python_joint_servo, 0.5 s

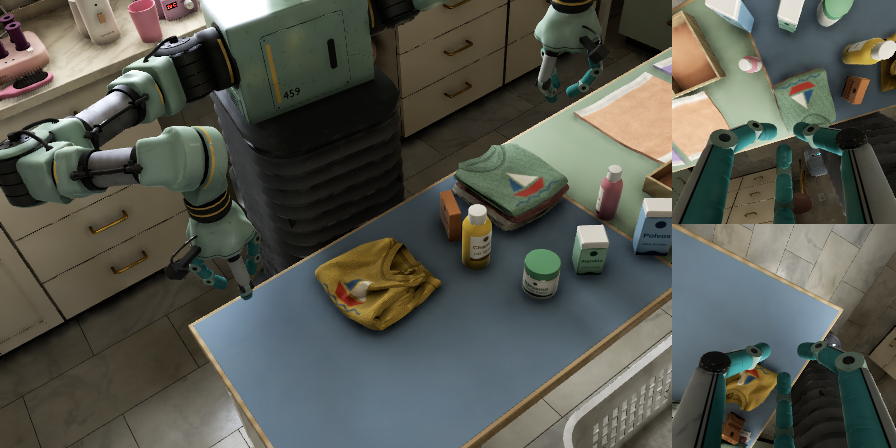R joints 105 54 -89 107 -120 122 9, 461 -289 976, 0 2 -100, -100 -5 0, 37, tips 0 -26 147, 23 13 146, -23 13 147. L joints 127 53 -105 102 -109 125 -67, 442 305 1066, -1 1 -100, 31 -95 -1, 21, tips 0 21 144, 15 -9 144, -15 -9 144. Torso joints 277. Base. Camera 1143 -354 1704, -68 23 -70, 43 89 -12
right.servo_j([1.830, 0.948, -1.561, 1.861, -2.087, 2.127, 0.153])
right.gripper.move(0.037)
right.move_thumb(0.000, -0.026, 0.147)
right.move_index(0.023, 0.013, 0.146)
right.move_middle(-0.023, 0.013, 0.147)
left.servo_j([2.221, 0.919, -1.833, 1.781, -1.908, 2.188, -1.175])
left.gripper.move(0.021)
left.move_thumb(0.000, 0.021, 0.144)
left.move_index(0.015, -0.009, 0.144)
left.move_middle(-0.015, -0.009, 0.144)
torso.move(0.277)
base.move(0.000, 0.000, 0.000)

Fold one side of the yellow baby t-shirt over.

right.servo_j([1.768, 0.950, -1.484, 1.944, -2.074, 2.111, 0.426])
left.servo_j([2.139, 0.779, -1.758, 1.786, -1.861, 2.131, -1.054])
left.gripper.move(0.036)
left.move_thumb(0.000, 0.026, 0.147)
left.move_index(0.022, -0.012, 0.147)
left.move_middle(-0.023, -0.013, 0.146)
